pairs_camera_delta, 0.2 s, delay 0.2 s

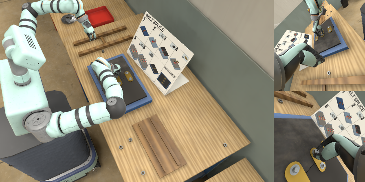R -123 -91 1231, -1 56 83, 71 -58 40, 5, tips 12 27 104, 13 52 105, 5 38 52. L -278 -315 1270, -2 55 83, -78 -53 34, 0, tips 11 -40 102, 18 -37 104, 3 -41 105. Base. Camera 1887, 0 -55 -83

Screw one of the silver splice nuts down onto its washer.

R: position x=+0 y=-1 z=-1 rotation rx=-0.4 ry=+27.3 rz=+40.1 grip=-5 thumb thumb_x=+2 thumb_y=+9 thumb_z=-3 index index_x=+2 index_y=-10 index_z=-3 middle middle_x=+0 middle_y=+0 middle_z=+0 | L: position x=+0 y=+0 z=+0 thumb thumb_x=+4 thumb_y=-7 thumb_z=-3 index index_x=-1 index_y=+4 index_z=-2 middle middle_x=+1 middle_y=+4 middle_z=-2 | base forward=+0 left=+0 turn_left=+0.0
